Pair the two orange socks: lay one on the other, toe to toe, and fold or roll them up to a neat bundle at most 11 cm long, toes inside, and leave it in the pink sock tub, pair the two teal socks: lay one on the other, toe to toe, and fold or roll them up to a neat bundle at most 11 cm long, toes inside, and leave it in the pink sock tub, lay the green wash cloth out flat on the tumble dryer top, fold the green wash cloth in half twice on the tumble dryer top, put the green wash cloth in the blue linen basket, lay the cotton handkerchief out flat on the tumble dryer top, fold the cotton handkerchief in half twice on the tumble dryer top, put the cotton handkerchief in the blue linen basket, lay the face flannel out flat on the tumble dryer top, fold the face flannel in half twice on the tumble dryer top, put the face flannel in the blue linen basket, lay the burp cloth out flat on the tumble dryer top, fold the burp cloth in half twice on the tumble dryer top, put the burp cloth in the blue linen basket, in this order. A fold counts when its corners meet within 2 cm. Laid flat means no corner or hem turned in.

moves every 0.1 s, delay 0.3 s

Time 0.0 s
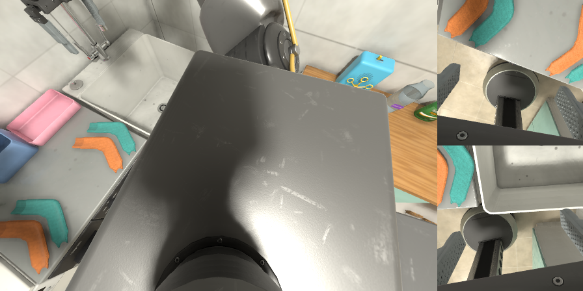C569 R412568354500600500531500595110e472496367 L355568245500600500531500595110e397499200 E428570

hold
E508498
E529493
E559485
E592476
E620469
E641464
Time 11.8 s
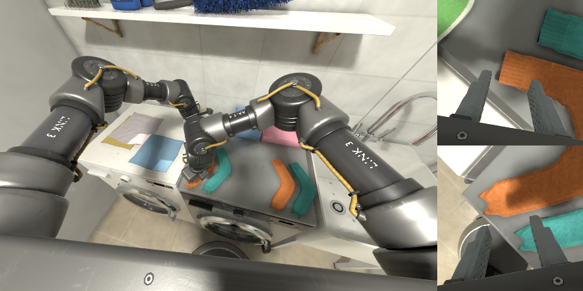C550 R475643324483597516570501571045e543548322 L481645381523597506529500404043e428545335 E505550

R494507500 L501505500
R498502500500499501503 L501501500500501500503
L500500500500500500500
R501499500500500500496 L500500500500500500497
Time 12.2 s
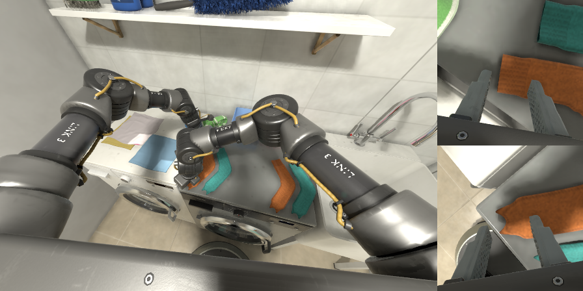C549 R467652324481597517565500576045e536559320 L482652381525597505520500402043e429552336 E505550

hold
hold
hold
R500500500
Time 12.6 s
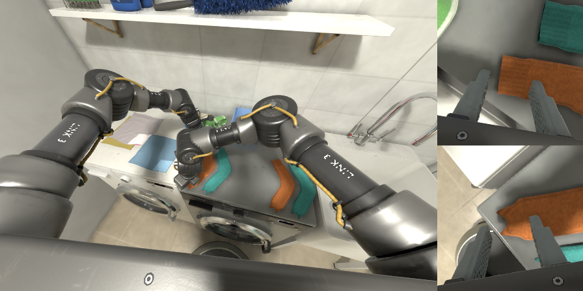C549 R467652324480597517565500576044e535560320 L482652381525597505520500402046e429552336 E505550

hold
hold
L501499499
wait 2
L500500500
hold
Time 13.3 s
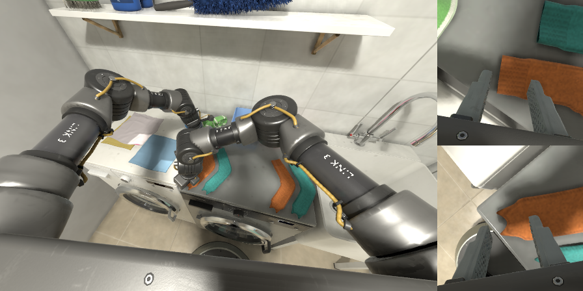C549 R467652324480597517565500576044e535560320 L482652381525597505520500402042e429552336 E505550

R500501500 L500501500
R500503500501500500500e499507499 L500503500499500500500
R500506500501501499500e497510498 L500506500
R500509500502501498500e496513497 L500510500498500499500
R500512499503501498500e494514496 L501512500497501499500
R500513500503501498500e496515496 L500512500496501499500
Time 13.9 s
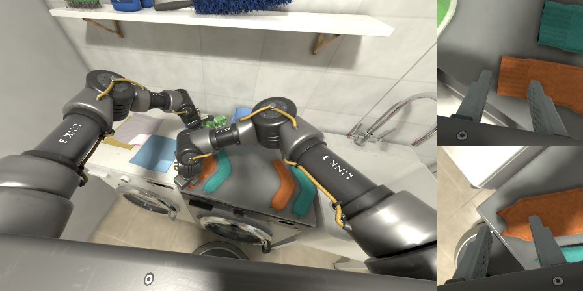C549 R467653324481597517565499576044e535561320 L482653381525597504520499402042e430553336 E505550

R500511500502501498500e496514496 L500510500e505514500
R501507500e498512497 L500508500498501500500e504513499
R500504500501500499500e499508498 L500505499e503508499
hold
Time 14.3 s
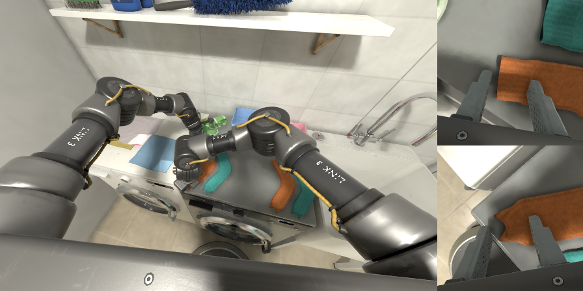C549 R467658324484596521566495575044e534567318 L482658381527596500519495402042e433557336 E505550

hold
R500500499
hold
hold
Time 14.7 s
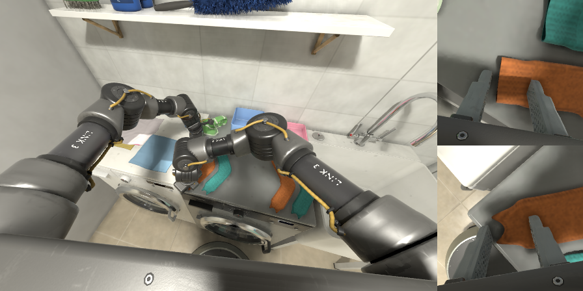C549 R467660324485596522566493575044e533570317 L482660381527596498518493402042e433561336 E505550

R500502500 L500502500
R500504500 L500504500
hold
hold
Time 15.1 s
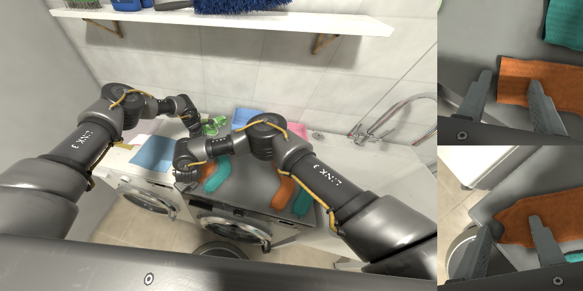C549 R467660324485596522566493575044e533570317 L482660381527596498518493402042e433561336 E505550

L500501500
hold
R501501500500500500496 L500501500500500500496
R501501501 L501501499
R502501502500500500492 L501501498500500500492
R503501503 L501501497
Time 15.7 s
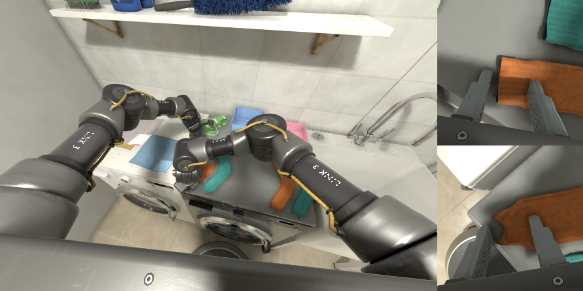C549 R467661324485596522566493575044e533571317 L482661381526596499518494402042e434561336 E505550

R503501504500500500493 L501501497499500500495
R504501504
R503501504501500499497 L501501498500500500493
R502501503 L501501497
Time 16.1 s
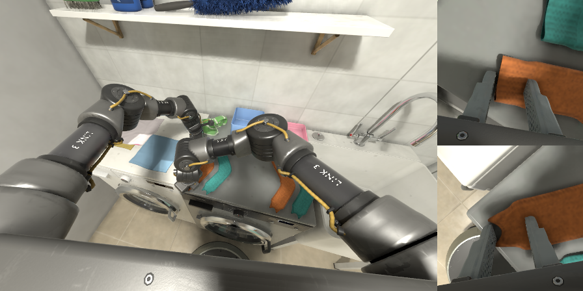C549 R467661325484596522566494575029e534571317 L483661380526596499518494402030e433561336 E505550

R502501502500500500494 L501500497500500500497
R503501503 L501500498
R502500503500500500496 L500501498500500500496
R501500502 L500500498
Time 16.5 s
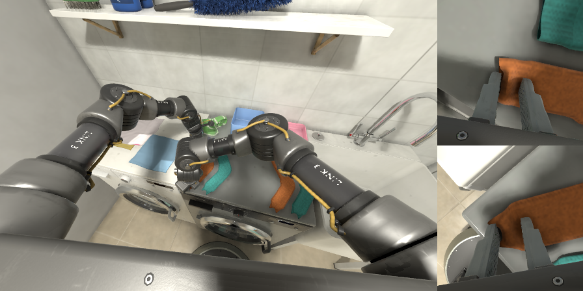C549 R468661326485596522566493575021e534571318 L483661379526596499518494402020e433561336 E505550

R501501502500500500496 L500500497500500499496
hold
R501501502500500500497 L501501498500500500497
R502501502 L501501498
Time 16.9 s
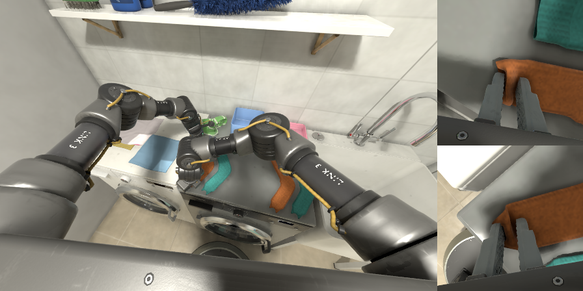C549 R469661326485596522566493575012e535571318 L483661378526596499518494402012e432561336 E505550

R502501503500500500497 L501500498500500500497
R502501503 L500500498
R501501502500500500504 L500501498500500500504
hold
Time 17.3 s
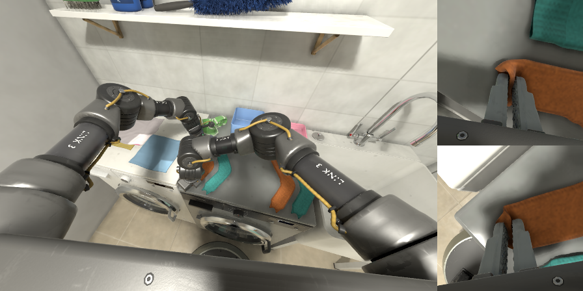C549 R469661327485596522566493575004e535571318 L483661377527596499518494402004e431561336 E505550

hold
R501501500500501500495 L500501500500500500495
hold
hold
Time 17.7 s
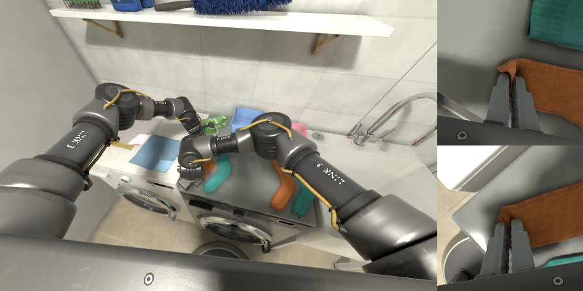C549 R470661328485596522566493575005e536571318 L483660377527596499518494402005e430561336 E505550

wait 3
R500496500 L501496500
R500490500 L501490500
R501481500 L501480500
R502473499 L502472500
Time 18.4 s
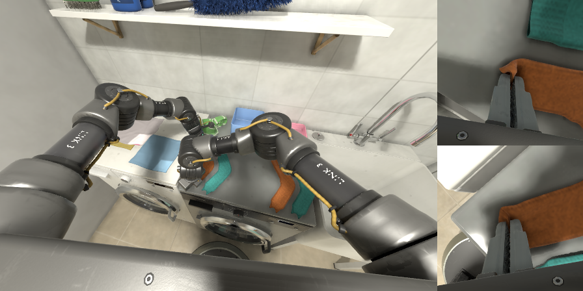C549 R470661328485596522566493574003e536571318 L483661377527596499518494402003e430561336 E505550

R503468499e504476505 L503467499
R504467498 L504466498
R505466497 L505467497
R506467495e506470504 L507467496499500500500
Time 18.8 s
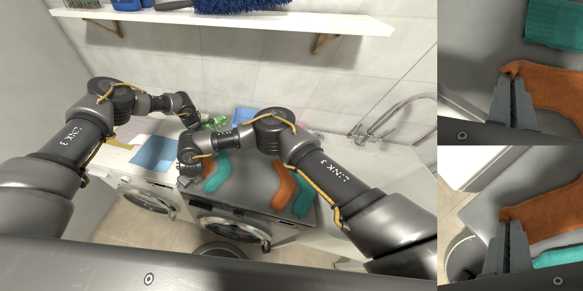C550 R470653328485596522566493574003e537566319 L484653376527596499518494402003e428555336 E505550

R508469494e506464504 L508469494e501475498
R509472493e507470502 L509472493e500477498
R507479494e506480502 L507478494e501484498
R504487496e503484500 L505486496e500492499
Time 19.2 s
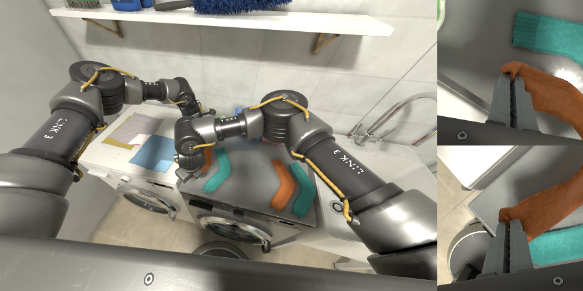C550 R472639326485596522566493574003e539555321 L486639376527596499518494402003e427546335 E505550

R502494499e502491500
Re501496500
L500500501
hold
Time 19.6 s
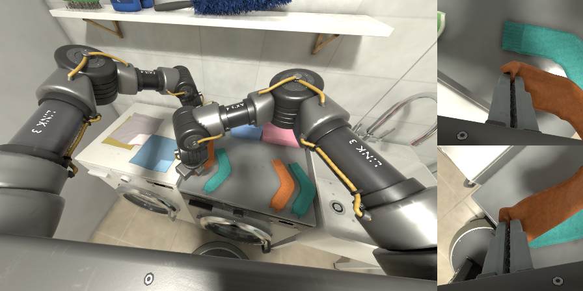C549 R475630324485596522566493574003e541545322 L488630373527596498518493402003e427539335 E505550

hold
hold
B500500494
B500500482
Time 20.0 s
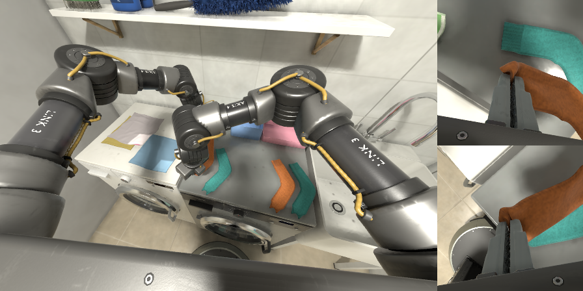C550 R475629324485596522566493574003e541544321 L489630373527596498518493402003e427539335 E505550

B500500467
R503500500 L503500499 B500500452
B500500441
L503500500 B500500432
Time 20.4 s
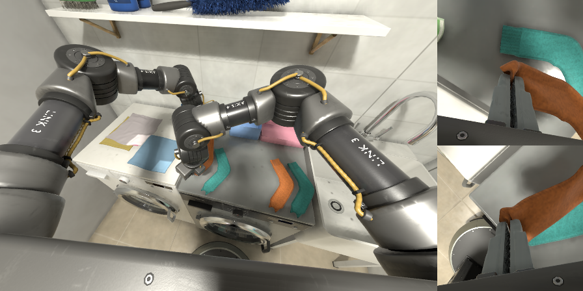C549 R476630324486596522566493574003e542544321 L489629373527596498518493402003e428539335 E505550

R501500500 B500500429
B500500429
L500499499 B500500432
B500500438
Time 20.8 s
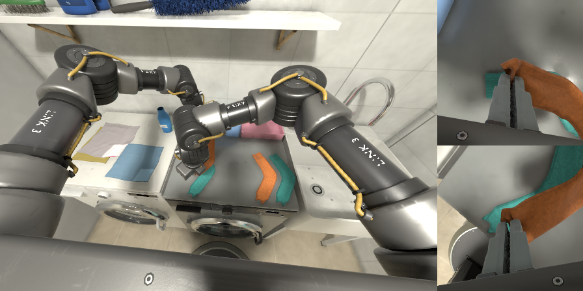C550 R476630324485596522566493575003e541544321 L489630373527596498518493402003e427539335 E505550

B500500448
B500500462
L498500500 B500500476
R498500499 L497500499
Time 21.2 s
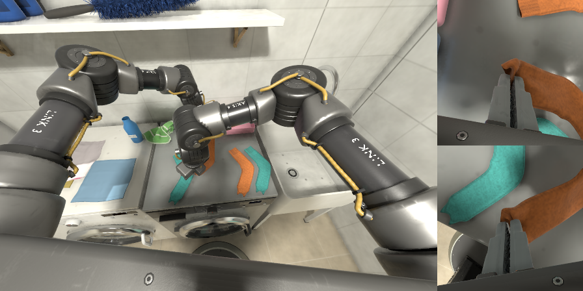C550 R476630324485596522566493575003e541544321 L489629373527596498518493402003e427539335 E505550

R497500499 L496500499
hold
hold
hold
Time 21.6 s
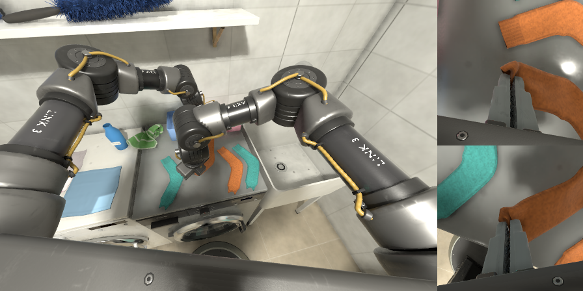C549 R475630324485596522566493575003e541544322 L489630373527596498518493402003e427539335 E505550

hold
hold
hold
R503500500 L501500500
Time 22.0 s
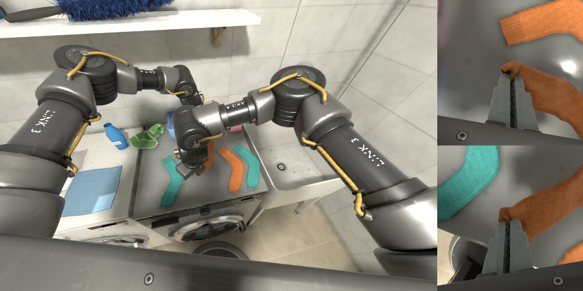C549 R475630324485596522566493575003e541544321 L489630373527596498518493402003e427539335 E505550

R509501500500499500500 L504501500500499500500
R517502500500497500500 L509502500500497500500
R523503500500495500500 L513503500500495500500
R527503500500495500500 L515503500500495500500
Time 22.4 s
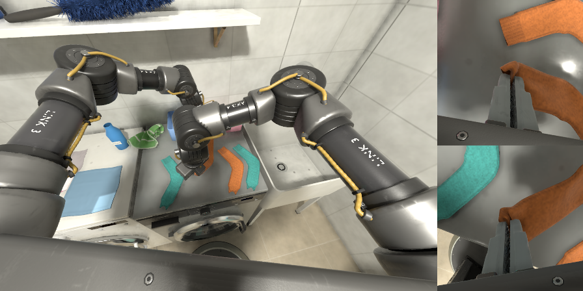C549 R476630324485596522566493575003e542544322 L489630373527596498518493402003e427539335 E505550

R528503499500495500500 L515503500500495500500
R528503499499495500500 L514503500500495500500
R528504500499495500500 L514504500500495500500
R528504500500495500500 L514504501500494500500
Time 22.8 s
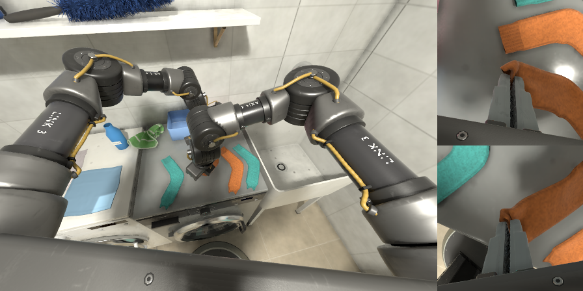C549 R484631324484596521562493578003e550545324 L493631373527596500524493403003e430541335 E505550

R528504500500494500500e529499500 L515504501500494500500
R528504500500494500500 L515503501501494500500
R528503500500494500500 L514503500501494500500e513502500
R528503500500494500500 L514503500500494500500
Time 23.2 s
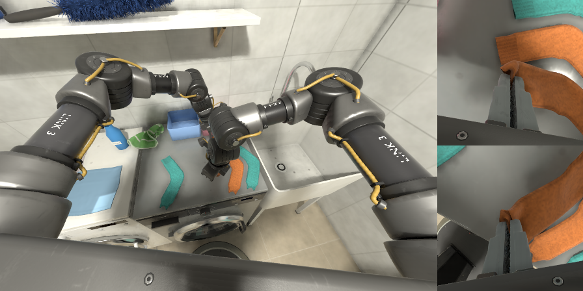C549 R496632324482596520556493583003e564546325 L499632374527596502531493405003e435543336 E505550

R528505500500493500500 L514505500500493500500
R528505500500492500500 L515506500500492500500
R527504500500491500500 L514505501500491500500
R527506500500490500500 L513505501500490500500
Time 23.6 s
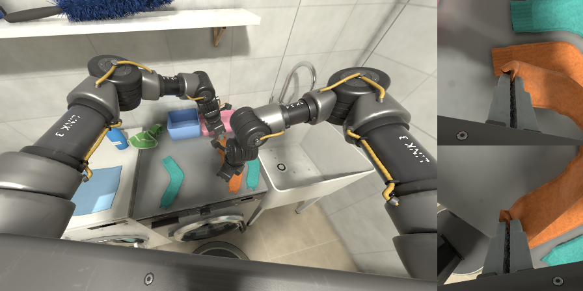C549 R508634324480596518548493587003e577546325 L505634374526596504540493408003e440545336 E505550

R525509500500488500500 L512507501500488500500
R517513500500490500500 L510513500500490500500
R509519500500493500500 L506520500500493500500
R500523500500496500500 L499524500501496500500
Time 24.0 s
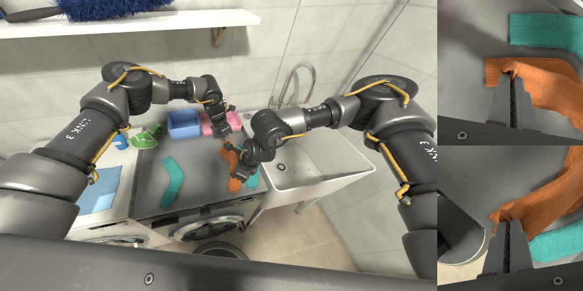C549 R519636324478596516536493593003e591549322 L511636374525596508551493414003e445548336 E505550

R494525499 L493525499
R488524498 L487523498
R485523496 L485522496
R487523497e484516503 L487523497e491512500
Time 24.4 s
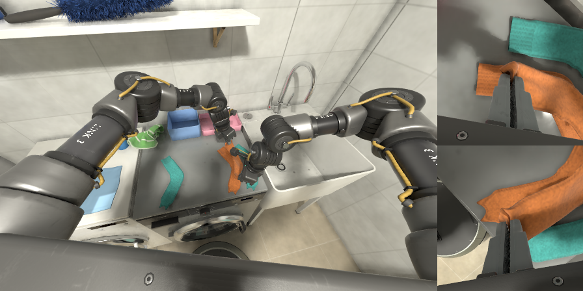C549 R524644325476596513525493596003e597556320 L514644374524596510560493420003e448554336 E505550

R491522498500500500500 L491523498
R496518499 L495518499
R498512499 L499512499
L500505500
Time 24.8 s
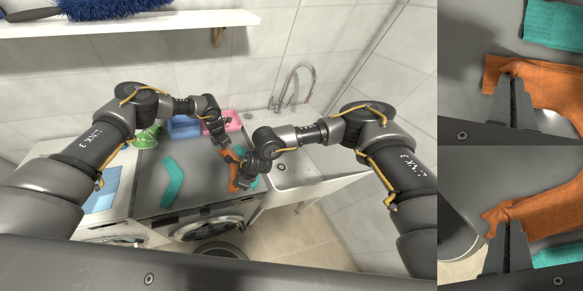C549 R519654324476596513525493596003e592564321 L509653373524596511560494421003e445560336 E505550

hold
L499500500
R500500500
hold
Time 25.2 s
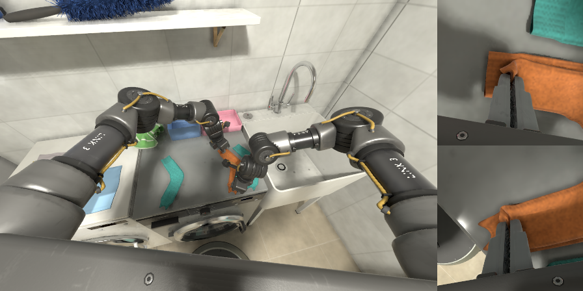C550 R517659323476596513526493596003e590568321 L507659373524596511560494421003e444563335 E505550

hold
R502500499 L502500499
R504501499500500500514 L504500499499500500514
R503501499500500500510 L503501500499500500510
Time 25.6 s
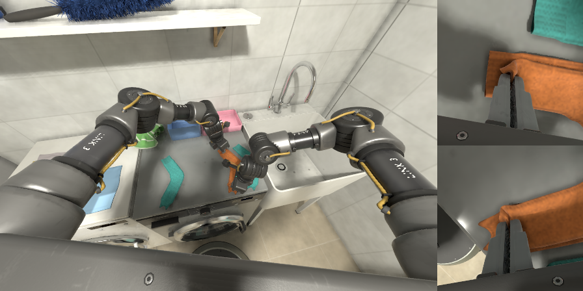C549 R518659323476596513525493596003e590568321 L507659373524596511560494421003e444563335 E505550

R501500498500500500517 L501500501500500500517
R499500497 L499500502
R499500496500500500514 L497500503500500500514
R499500495 L497500503
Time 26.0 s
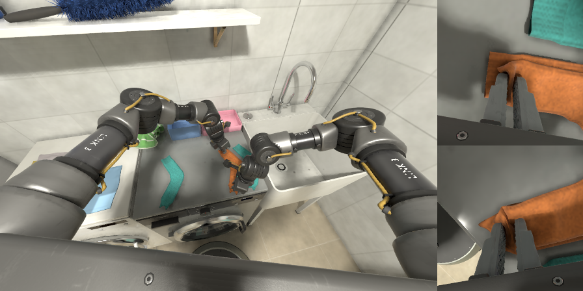C549 R519659323476596513526493596013e591568321 L508659373524596510560493421013e445564335 E505550

R499500495500500500507 L497500503500500500507
R499500496 L498500503
R499500496500500500507 L497500503500500500507
R499500496 L497500503
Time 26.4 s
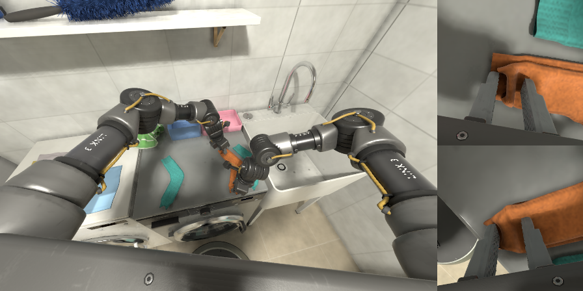C549 R518659321476596513526493596033e591568320 L507659374524596510560493421033e446564335 E505550

R499500496500500500507 L497499503500500500507
R499500495 L497499504
R499500495 L497500504
R499500497
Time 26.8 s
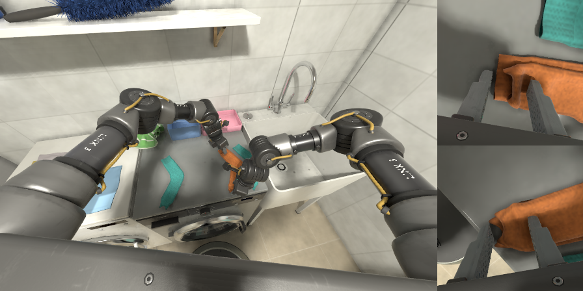C549 R518659320476596513526493596047e591569321 L506659375524596510560493421047e445564335 E505550

hold
L500499500
hold
hold
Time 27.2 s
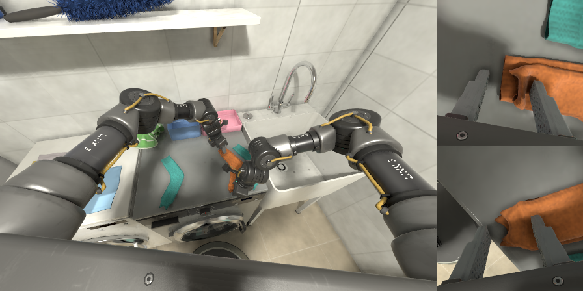C549 R517659318476596513526493596048e590569321 L505659377524596510560493421048e445564335 E505550

hold
R500499500501500499500 L500495500
R501498501502500499503 L499489500
R501498501503501499500 L497479499501500500500
R502499501504501499500 L494473498
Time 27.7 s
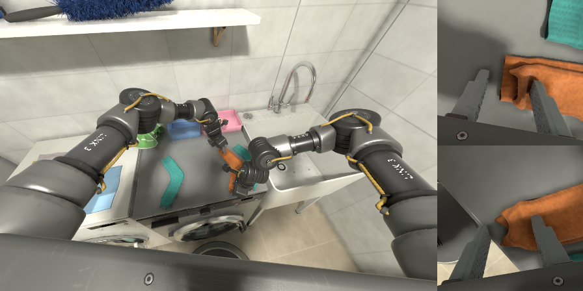C549 R517659318476596513526493596048e590569321 L505659377524596510560493421048e445564335 E505550

R501500501503501500496 L486473495502499499500e475479503
R500501500501500500500 L475479492503499499500e464482502
L469484490503499499500e459484499
R499501500 L468487489502500499500
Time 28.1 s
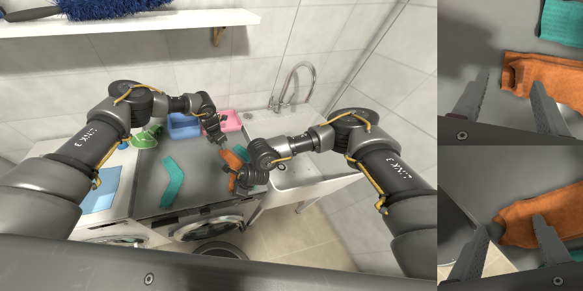C549 R518659319478596518526488596051e589568321 L503650376525596511560494420048e441558336 E505550

R500501500 L467489489502500499500
L467489489
R500501500 L468489489501500500500
R500501500 L467489488502500500500
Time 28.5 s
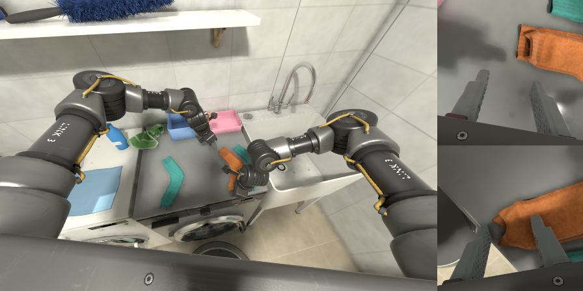C549 R518660319478596518526488596047e589569321 L491644372526595516561497421048e426552336 E505550

R500501500 L467490489e466490489
R500501500 L467490489501499499500e465490487
R500501500 L469490489501499499500
L471491489
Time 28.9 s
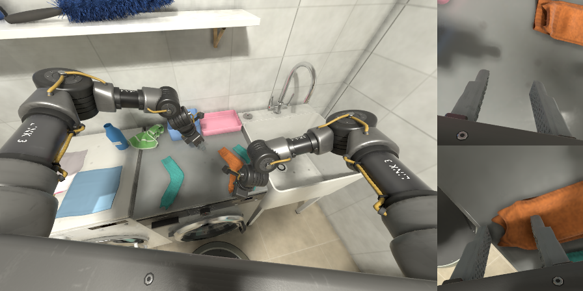C549 R518660319478596518526488596047e589570321 L477639367526595519561499421048e409549332 E505550

L478494492501500500500
R500501500 L485495495
L493497498
hold
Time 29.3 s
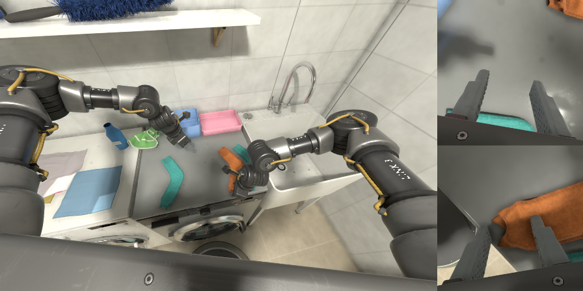C549 R518660319478596518526488596047e589570321 L464635363527594521562499422048e395545326 E505550

hold
R500501501500500500496
R501501501500500500492
R501501502
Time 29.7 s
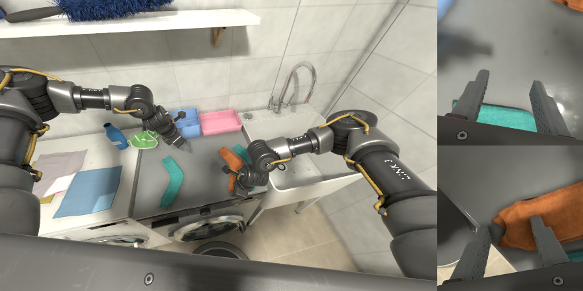C549 R518660319478596518526488596047e589570321 L461634362527594521562500422048e391544324 E505550

R501501503500500500493
R501501504
R501500503500500500497
R501500503
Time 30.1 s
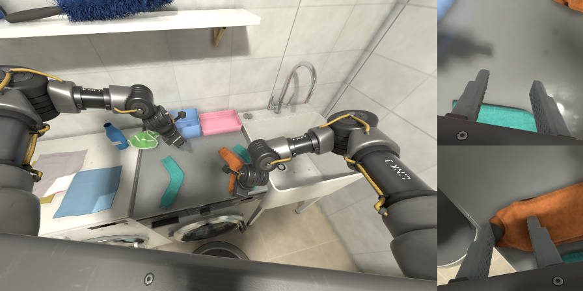C549 R518660319478596518526489596033e589570321 L461634362527594521562500422048e391544324 E505550

R501500503501500500495
R500500503
R500500502500500500496
R500500502
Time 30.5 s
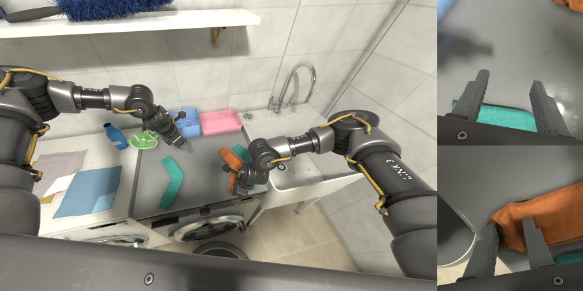C549 R518660320478596517526489596024e590570321 L461634362527594521562500422048e391544324 E505550

R501500502500500500495
R501500502
R501500502500500500496
R501500503
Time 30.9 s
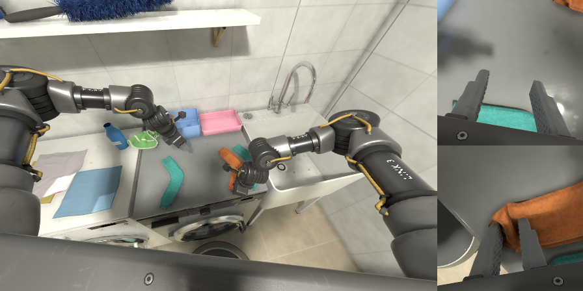C549 R519660322478596518526488596016e590570321 L461634362527594521562500422048e391544324 E505550

R500500503500500500497
R500500502
R500501502
R501501502500500500497
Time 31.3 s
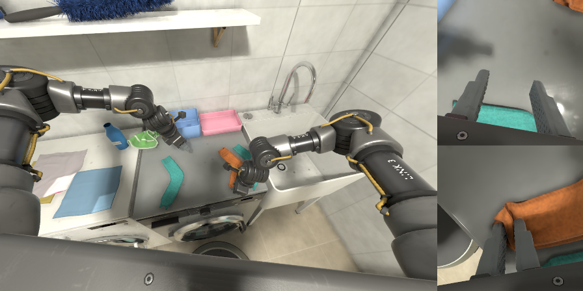C549 R519660323478596518526488596008e590569320 L461634362527594521562500422048e391544324 E505550

hold
hold
hold
R500500500
